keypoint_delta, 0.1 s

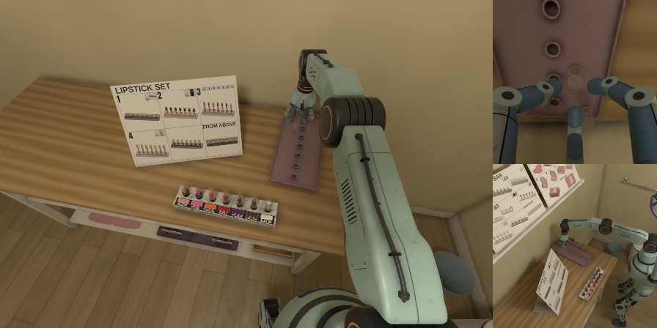R 208 664 674, 0 100 4, -75 -2 67, 33, tips 0 -24 146, 22 12 147, -21 12 147. Base. Head -3 56. Camera 746, 0 83 56, 100 0 0

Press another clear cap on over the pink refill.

R500514500t500500500i500500500m500500500 B500500500
